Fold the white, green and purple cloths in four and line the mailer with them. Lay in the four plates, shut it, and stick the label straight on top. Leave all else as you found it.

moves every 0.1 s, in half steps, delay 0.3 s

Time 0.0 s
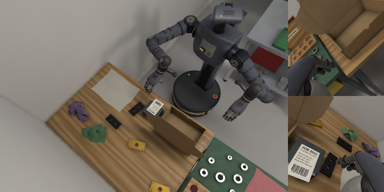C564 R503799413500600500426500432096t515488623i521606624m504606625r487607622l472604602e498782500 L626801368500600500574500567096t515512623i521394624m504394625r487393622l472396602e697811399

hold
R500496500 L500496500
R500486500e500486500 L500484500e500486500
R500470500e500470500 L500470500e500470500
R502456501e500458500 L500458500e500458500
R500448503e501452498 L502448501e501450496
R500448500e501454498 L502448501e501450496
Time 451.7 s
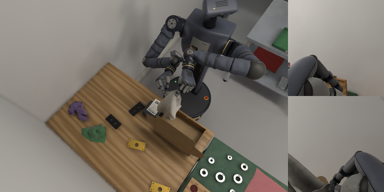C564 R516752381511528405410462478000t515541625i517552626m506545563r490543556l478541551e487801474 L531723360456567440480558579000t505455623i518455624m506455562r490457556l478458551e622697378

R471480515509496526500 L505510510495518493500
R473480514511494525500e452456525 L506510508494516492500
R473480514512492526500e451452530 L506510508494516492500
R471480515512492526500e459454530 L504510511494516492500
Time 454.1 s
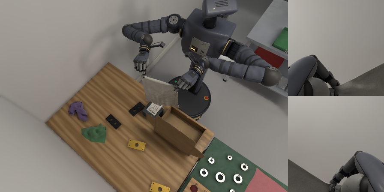C564 R487734397497567426476427435000t514542624i517552626m506545563r490543556l478541551e456759508 L531734373442568455539572557000t505454623i518456623m506455562r490457556l478458551e640704374

hold
hold
hold
hold
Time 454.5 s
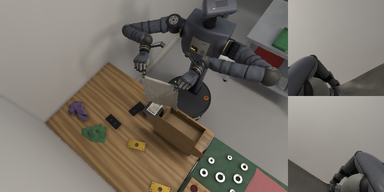C564 R487734397497567426476427435000t514542624i517552626m506545563r490543556l478541551e456759508 L530734373442568455539572557000t505454623i518456623m506455562r490457556l478458551e640704374

hold
hold
hold
hold
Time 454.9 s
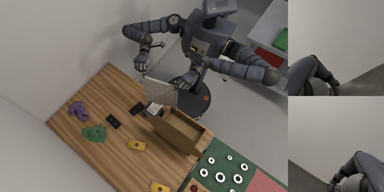C564 R487734397497567426476427435000t514542624i517552626m506545563r490543556l478541551e456759508 L531734373442568455539572557000t505454623i518456623m506455562r490457556l478458551e640704374

hold
hold
B500500494
B500500481
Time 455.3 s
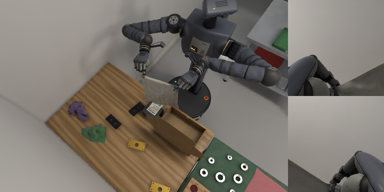C564 R487734397497567426476427435000t514542624i517552626m506545563r490543556l478541551e456759508 L531734373442568455539572557000t505454623i518456623m506455562r490457556l478458551e640704374

L500498500500500500500 B500500465
R495502503500502500500 B500500450
R493502505 B500500439
L497498503 B500500432
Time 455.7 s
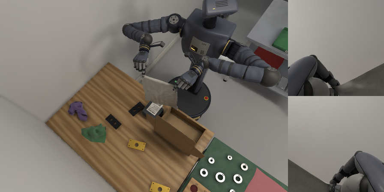C564 R484734400494567426474428436000t514542624i517552626m506545563r490543556l478541551e457759515 L527734375440568457541572556000t505455623i518456623m506455562r490457556l478458551e633704371

B500500431
B500500434
B500500441
B500500452
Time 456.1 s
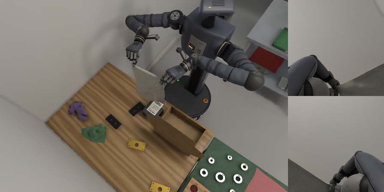C564 R468734423480567429462428442000t514542624i517552626m506545563r490543556l478541551e464759541 L506734390433568469551572547000t505455623i518456623m506455562r490457556l478458551e609704366

B500500467
B500500484
R502500494 L505500494
hold
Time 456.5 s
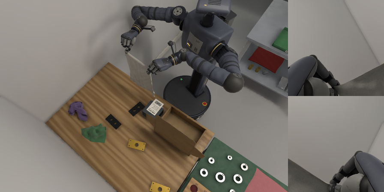C564 R459734444469567433453427449000t514542624i517552626m506545563r490543556l478541551e473759560 L490734406429568480558572538000t505455623i518456623m506455562r490457556l478458551e591704365

hold
hold
hold
hold
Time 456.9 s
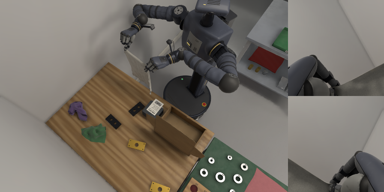C564 R458734446468567433452428450000t514542624i517552626m506545563r490543556l478541551e473759560 L490734407429568481559572537000t505455623i518456623m506455562r490457556l478458551e590704365

hold
L501500498
hold
hold
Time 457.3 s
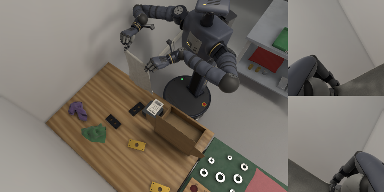C564 R458734446468567433452427450000t514542624i517552626m506545563r490543556l478541551e473759560 L489734407429568481559572537000t505455623i518456623m506455562r490457556l478458551e590704365

hold
hold
R497502503 L499500504500498500500
R491504508500504500500 L495502512498496499500
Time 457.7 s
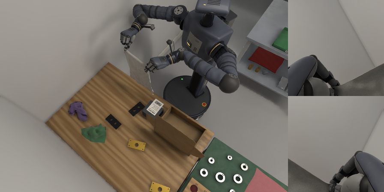C564 R458734446468567433453428450000t514542624i517552626m506545563r490543556l478541551e473759560 L489734407429568481558572537000t505455623i518456623m506455562r490457556l478458551e590704365

R483506517501506498500 L489506522495494496500
R477510525503508500500 L480510533493492496500
R471514528503508500500 L478512539493490496500
R471516528503506497500 L478516539494490495500e439480545
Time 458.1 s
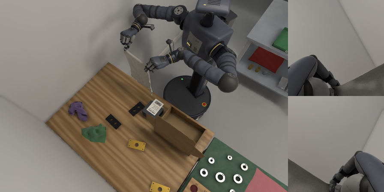C564 R457735447467567434452428451000t514542624i517552626m506545563r490543556l478541551e474759562 L489734409430568479558572538000t505455623i518456623m506455562r490457556l478458551e586703367

R472514526503506497500 L479516537495490496500e442482548
R474514525 L480516536495492496500e443488549
R475516523502504501500 L482518537495492496500
R475518526 L482520537497492497500
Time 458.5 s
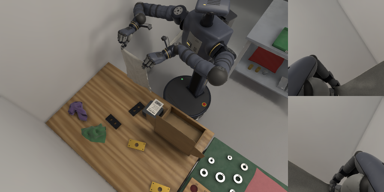C564 R451738453464569437448429452000t514542624i517552626m506545563r490543556l478541551e477758568 L484737416434569471558572539000t505455623i518456623m506455562r490457556l478458551e572699377

R477520525 L482520537497492500500
R477520525501500498500 L482520537497490500500
R474520525501498498500 L481522539500490500500
R471522528500496500500 L481524539500492500500e453510549
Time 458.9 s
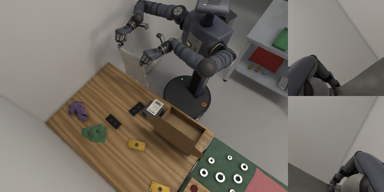C564 R445741458463570439447430453000t514542624i517552626m506545563r490543556l478541551e481758574 L480741424437569465557572540000t505454623i518456623m506455562r490457556l478458551e561699386

R470526530500492500500 L479524540500492500500e456510552
R471528531500490500500 L481526541500492500500
R474526528500490500500 L482526537500492500500e455534538
R475528523500490500500 L484526531500492500500e457546526
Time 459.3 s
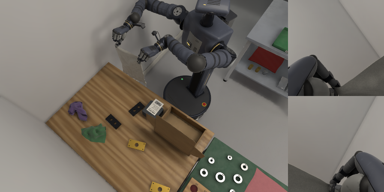C564 R440746464464570438448430451000t514542624i517552626m506545563r490543556l478541551e486755581 L476746432440569460554572543000t505454623i518456623m506455562r490457556l478458551e551701397

R480528517500492500500 L488530524500494500500e462552517
R484528513500494500500 L491530516500496500500e470552511
R491530508 L495528509e479546503
R494530500 L496528502e485540496
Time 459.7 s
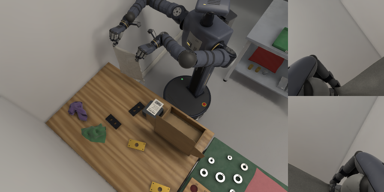C564 R434752470469570436452430447000t514542624i517552626m506545563r490543556l478541551e490752586 L473752440442569457551572547000t505454623i518456623m506455562r490457556l478458551e542710403

R496530492 L495528493e490540487
R492530485501500498500 L493530486501500498500e493546481
R487530478 L488530480e495550478
R484530476503500500500 L485530477503500500500e498550477
